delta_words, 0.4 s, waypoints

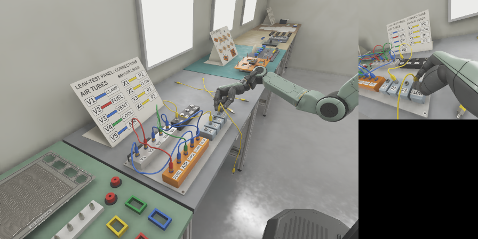R 189 486 840, -40 63 -67, -86 0 52, 0, tips 20 42 148, 22 67 150, 9 54 75, -14 52 67. Base. Camera 1410, -1 55 84, 100 2 0

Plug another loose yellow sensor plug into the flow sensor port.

R up 3 near 1 tipaway 0t504524491i505476489m500500501r500500500 B500500500
